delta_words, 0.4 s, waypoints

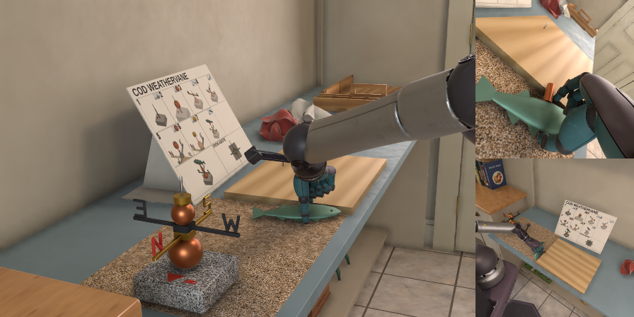R 132 434 1106, 6 97 22, 24 -23 95, 38, tips 15 11 124, 15 84 126, 6 44 74, -10 40 66, -21 39 60. Base. Camera 1257, -1 28 96, 100 3 0

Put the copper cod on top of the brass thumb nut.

R down 2 tipaway 0 close 8t501506500i500495500m500500500r500500500l501500500 B500500500
